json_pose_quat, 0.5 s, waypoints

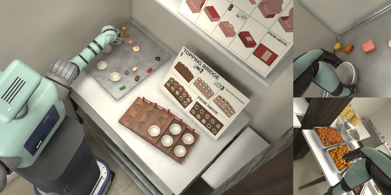R 389 -209 284, 0 0 -100, 100 0 0, 81, tips 13 -10 103, 18 89 104, 3 89 105. L -23 746 28, 0 0 -100, 28 -96 0, 47, tips 13 -9 104, 18 -68 105, 3 -68 105. Base. Camera 590 -222 1448, -18 44 -88, 90 44 3
{"right": {"position": [0.389, -0.209, 0.284], "rotation": [0.000, -0.707, -0.707, 0.001], "gripper": 0.081, "thumb": [0.013, -0.010, 0.103], "index": [0.018, 0.089, 0.104], "middle": [0.003, 0.089, 0.105]}, "left": {"position": [-0.023, 0.746, 0.028], "rotation": [0.001, 0.990, 0.141, 0.000], "gripper": 0.047, "thumb": [0.013, -0.009, 0.104], "index": [0.018, -0.068, 0.105], "middle": [0.003, -0.068, 0.105]}, "base": [0.000, 0.000, 0.000]}

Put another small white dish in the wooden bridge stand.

{"right": {"position": [0.389, -0.210, 0.284]}, "left": {"position": [-0.020, 0.745, 0.069], "rotation": [0.001, 0.990, 0.139, 0.001], "gripper": 0.032, "thumb": [0.014, -0.019, 0.103], "index": [0.017, -0.059, 0.104], "middle": [0.003, -0.065, 0.105]}}
